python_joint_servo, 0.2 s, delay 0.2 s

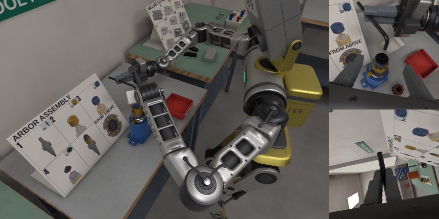R joints 86 31 -99 95 -34 -21 31, 594 40 1081, 69 73 0, 0 0 -100, 8. L joints 87 60 -74 114 -82 52 -5, 482 119 1088, 41 -65 -64, -85 -53 -1, 72. Torso joints 406. Base. Camera 241 727 1642, 16 -70 -70, -97 -23 1
right.servo_j([1.493, 0.542, -1.723, 1.666, -0.594, -0.372, 0.537])
right.gripper.move(0.008)
left.servo_j([1.520, 1.048, -1.295, 1.987, -1.439, 0.915, -0.084])
left.gripper.move(0.072)
torso.move(0.406)
base.move(0.000, 0.000, 0.000)

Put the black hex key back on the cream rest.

right.servo_j([1.481, 0.526, -1.718, 1.646, -0.577, -0.334, 0.553])
right.gripper.move(0.000)
